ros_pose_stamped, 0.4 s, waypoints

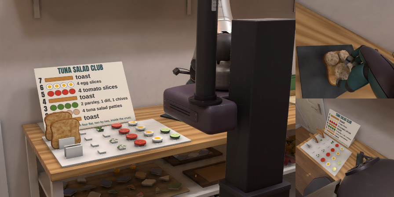R 627 -253 73, 0 0 -100, 94 -35 0, 27, tips 15 17 124, 14 73 125, 7 45 62, -10 42 56, -22 42 51. Base. Camera -831 708 529, 87 -44 -24, -45 -89 -1
pose: {position: {x: 0.6265, y: -0.2535, z: 0.0726}, orientation: {x: -0.823, y: -0.568, z: 0.001, w: 0.000}}
gripper: {position: 0.0274}
thumb: {thumb_x: 0.0148, thumb_y: 0.0168, thumb_z: 0.1244}
index: {index_x: 0.0145, index_y: 0.0732, index_z: 0.1251}
middle: {middle_x: 0.0065, middle_y: 0.0453, middle_z: 0.0625}
ring: {ring_x: -0.0104, ring_y: 0.0421, ring_z: 0.0561}
little: {little_x: -0.0220, little_y: 0.0419, little_z: 0.0506}
base: {forward: 0.0000, left: 0.0000, turn_left: 0.000}

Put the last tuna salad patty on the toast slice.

pose: {position: {x: 0.6266, y: -0.2554, z: 0.0713}, orientation: {x: -0.824, y: -0.566, z: 0.001, w: -0.001}}
gripper: {position: 0.0118}
thumb: {thumb_x: 0.0159, thumb_y: 0.0280, thumb_z: 0.1225}
index: {index_x: 0.0161, index_y: 0.0622, index_z: 0.1232}
middle: {middle_x: 0.0065, middle_y: 0.0453, middle_z: 0.0624}
ring: {ring_x: -0.0101, ring_y: 0.0419, ring_z: 0.0564}
little: {little_x: -0.0215, little_y: 0.0414, little_z: 0.0514}
base: {forward: 0.0000, left: 0.0002, turn_left: 0.000}
